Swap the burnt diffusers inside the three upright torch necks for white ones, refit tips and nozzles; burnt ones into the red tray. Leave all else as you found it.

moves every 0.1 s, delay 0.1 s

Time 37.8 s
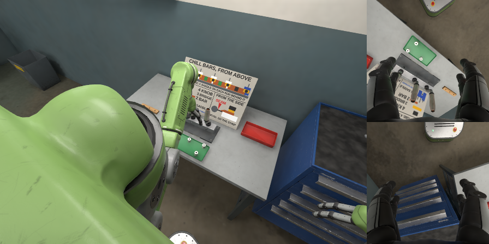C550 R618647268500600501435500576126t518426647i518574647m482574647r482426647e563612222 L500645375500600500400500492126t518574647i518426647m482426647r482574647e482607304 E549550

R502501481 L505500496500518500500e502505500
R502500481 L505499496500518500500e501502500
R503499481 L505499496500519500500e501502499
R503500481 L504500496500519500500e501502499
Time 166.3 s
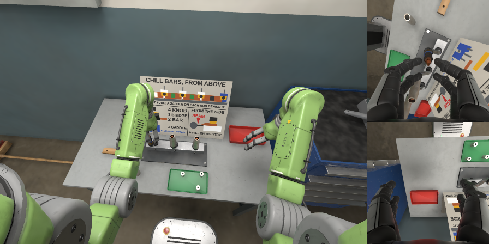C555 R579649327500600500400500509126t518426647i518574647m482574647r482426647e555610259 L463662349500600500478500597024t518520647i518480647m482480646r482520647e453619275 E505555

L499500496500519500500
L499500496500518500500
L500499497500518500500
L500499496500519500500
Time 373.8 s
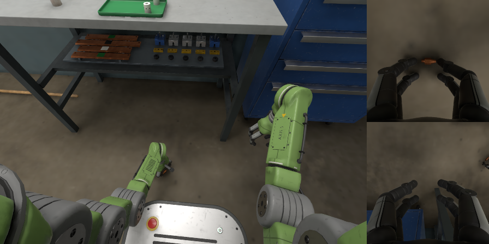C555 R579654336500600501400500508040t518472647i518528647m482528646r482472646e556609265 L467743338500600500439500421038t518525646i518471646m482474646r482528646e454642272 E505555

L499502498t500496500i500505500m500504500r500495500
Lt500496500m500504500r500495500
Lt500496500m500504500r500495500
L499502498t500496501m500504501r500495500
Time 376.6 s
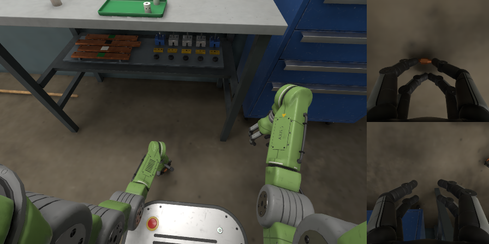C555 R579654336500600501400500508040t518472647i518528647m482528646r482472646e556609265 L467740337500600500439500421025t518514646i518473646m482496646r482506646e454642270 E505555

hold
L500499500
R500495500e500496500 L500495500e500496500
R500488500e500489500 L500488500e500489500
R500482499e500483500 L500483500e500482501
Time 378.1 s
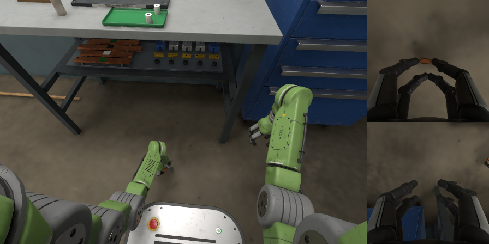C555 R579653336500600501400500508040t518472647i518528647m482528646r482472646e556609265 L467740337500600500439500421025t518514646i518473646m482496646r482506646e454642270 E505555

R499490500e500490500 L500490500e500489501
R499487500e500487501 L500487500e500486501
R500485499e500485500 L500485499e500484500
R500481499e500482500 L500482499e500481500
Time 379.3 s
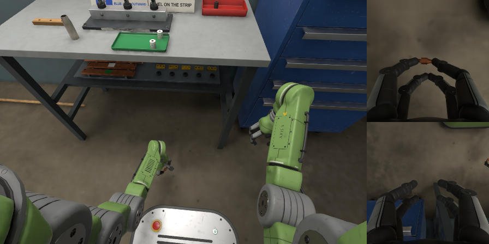C555 R579652336500600501400500508040t518472647i518528647m482528646r482472646e556609265 L467738337500600500439500421025t518514646i518473646m482496646r482506646e454643269 E505555

R499480499e500481500 L500480500e500480501
R500480499e500480501 L500479500e500480501
R500480500e500480501 L500480500e500479501
R500478500e500479501 L500479500e500479501
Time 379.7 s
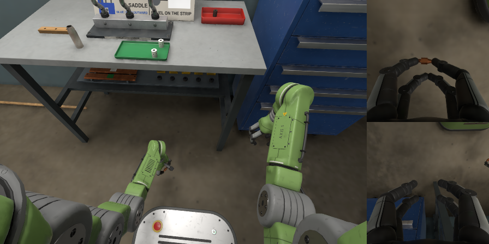C555 R579652336500600501400500508040t518472647i518528647m482528646r482472646e556609265 L467738337500600500439500421025t518514646i518473646m482496646r482506646e454643269 E505555

R500479499e500480500 L500479500e500479501
R500478499e500479500 L500478499e500479500
R500479499e500479501 L500479499e500479500
R500480500e500480501 L500480500e500479501
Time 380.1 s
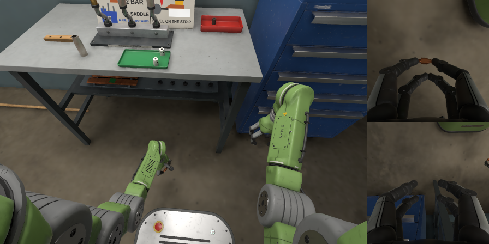C555 R579652336500600501400500508040t518472647i518528647m482528646r482472646e556609265 L467738337500600500439500421025t518514646i518473646m482496646r482506646e454643269 E505555

R499478500e500479501 L500478500e500479501
R499478499e500479500 L500478500e500479500
R500479499e500480500 L500479500e500479501
R500478499e500479501 L500479500e500480500
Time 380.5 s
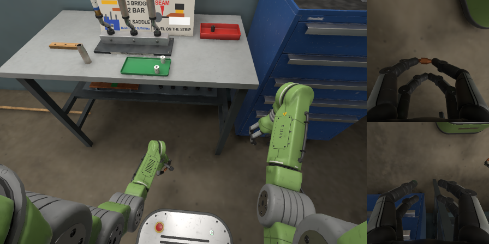C555 R579652336500600501400500508040t518472647i518528647m482528646r482472646e556609265 L467738337500600500439500421025t518514646i518473646m482496646r482506646e454643269 E505555

R500480500e500480501 L500480500e500480501
R500480499e500480501 L500479499e500480500
R500479499e500480500 L500479499e500480500
R500479499e500480500 L500480499e500480501
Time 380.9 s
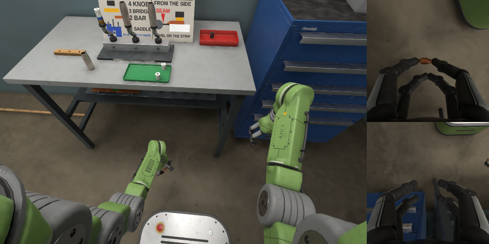C555 R579652336500600501400500508040t518472647i518528647m482528646r482472646e556609265 L467738337500600500439500421025t518514646i518473646m482496646r482506646e454643269 E505555

R499480499e500481501 L500481500e500479502
R499479500e500480501 L500479500e500479501
R500478500e500479501 L500478500e500479500
R500479499e500479501 L499479500e500479501
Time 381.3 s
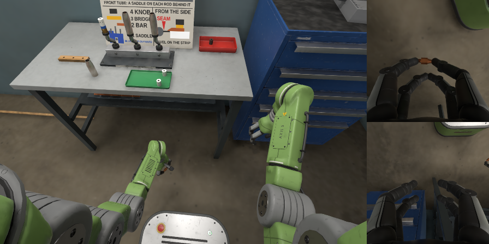C555 R579652336500600501400500508040t518472647i518528647m482528646r482472646e556609265 L467738337500600500439500421025t518514646i518473646m482496646r482506646e454643269 E505555

R500480499e500480500 L500480500e500479501
R500480499e500480500 L500480499e500480500
R500479499e500480501 L500479499e500480500
R499479499e500480501 L500479499e500480500
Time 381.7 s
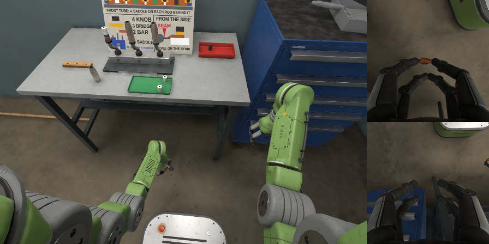C555 R579652336500600501400500508040t518472647i518528647m482528646r482472646e556609265 L467738337500600500439500421025t518514646i518473646m482496646r482506646e454643269 E505555

R499479499e500480501 L500478500e500480500
R500479499e500480501 L499479500e500480501
R500480499e500480501 L499480500e500480501
R500480500e500481501 L500480499e500480501
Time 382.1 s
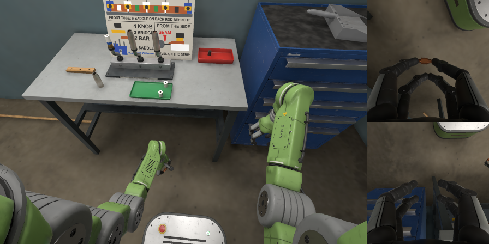C555 R579652336500600501400500508040t518472647i518528647m482528646r482472646e556609265 L467738337500600500439500421025t518514646i518473646m482496646r482506646e454643269 E505555

R500480499e500481501 L500480499e500479501
R500479499e500480500 L500480500e500479502
R499481499e500481500 L500482500t500489495i500516496e500480502
R499484499e500483500 L500485499e501480503
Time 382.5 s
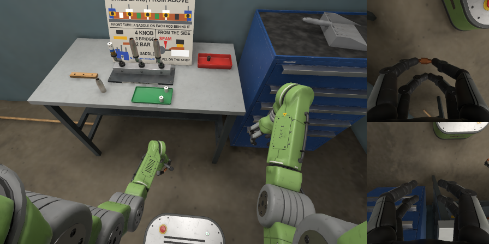C555 R579652336500600501400500508040t518472647i518528647m482528646r482472646e556609265 L467738337500600500439500421025t518514646i518473646m482496646r482506646e454643269 E505555

R500488499e500486500 L500487499e501483503
R500491500e500490501 L500490500e500489502
R500494500 L500494499e500495500
hold
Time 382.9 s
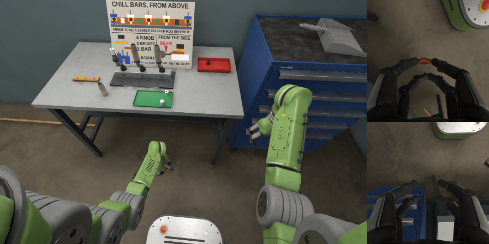C555 R579654336500600501400500508040t518472647i518528647m482528646r482472646e556609265 L467740337500600500439500421025t518514646i518473646m482496646r482506646e454642270 E505555

hold
hold
R499496499e500497500 L499496500e500497501
R499490499e500491500 L499490500e500490501
R500482499e500483501 L500482500e500483501
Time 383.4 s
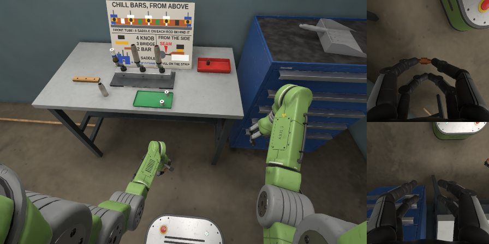C555 R579654336500600501400500508040t518472647i518528647m482528646r482472646e556609265 L467740337500600500439500421025t518514646i518473646m482496646r482506646e454643270 E505555

R500475499e500478501 L500476499e500480499
R500473499e500477501 L500474499e500480498
R499476499e500478501 L500476499e500480499
R499479499e500479501 L500478500e500480501
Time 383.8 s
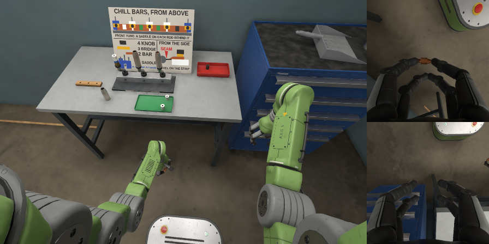C555 R579652336500600501400500508040t518472647i518528647m482528646r482472646e556609265 L467738337500600500439500421025t518514646i518473646m482496646r482506646e454643269 E505555

R500480499e500481501 L500480500e500480502
R500483499e500482500 L500483500e500480502
R500488499e500485500 L500488499e501481504
hold
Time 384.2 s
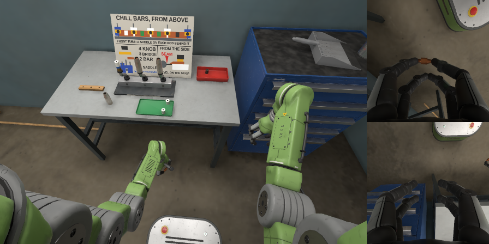C555 R579653336500600501400500508040t518472647i518528647m482528646r482472646e556609265 L467739337500600500439500421025t518514646i518473646m482496646r482506646e454643269 E505555

hold
hold
hold
hold
L499498499500501500500
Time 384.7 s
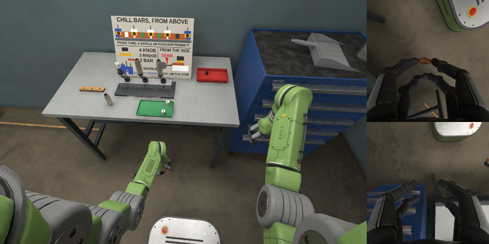C555 R579654336500600501400500508040t518472647i518528647m482528646r482472646e556608265 L467740337500600500439500421025t518514646i518473646m482496646r482506646e454642270 E505555

L499496500500502500500
L499495501500503500500
L499493501500504500500
L499490502500507500500
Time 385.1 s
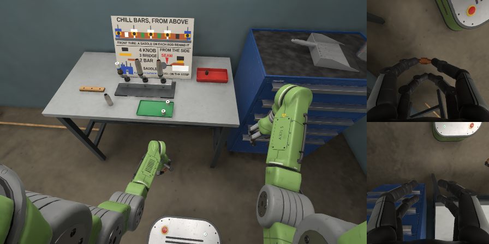C555 R579654336500600501400500508040t518472647i518528647m482528646r482472646e556608265 L467739337500600500436500423025t518514646i518473646m482496646r482506646e454642269 E505555

L499488502500508500500
L498486502500510500500
L497484502500512500500
L497482505500513500500
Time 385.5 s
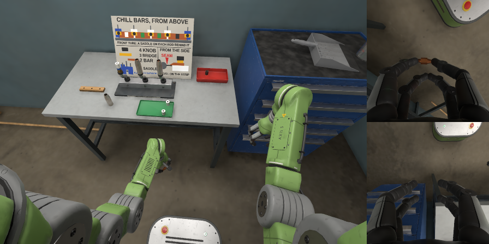C555 R579654336500600501400500508040t518472647i518528647m482528646r482472646e556608265 L467734338500600500427500431025t518514646i518473646m482496646r482506646e453642268 E505555

L497481505500515500500
L497478506500517500500
L498477506499517500500
L497476506499518500500
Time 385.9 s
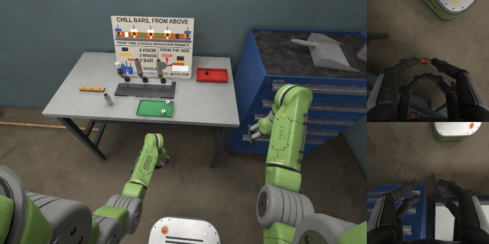C555 R579654336500600501400500508040t518472647i518528647m482528646r482472646e556608265 L465726341500600500414500449025t518514646i518473646m482496646r482506646e453642267 E505555

L497476506500518500500
L496476506500518500500
L496476506500518500500
L496476506500518500500
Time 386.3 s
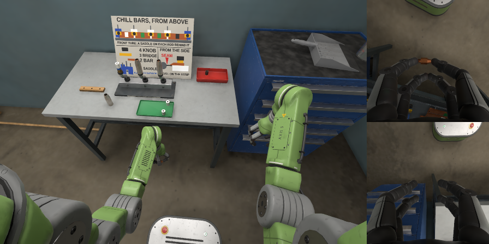C555 R579654336500600501400500508040t518472647i518528647m482528646r482472646e556608265 L464715343500600500403500475025t518514646i518473646m482496646r482506646e453640268 E505555

L496476506499518500500
L496476506499518500500
L497476506500518500500
L498476504500518500500
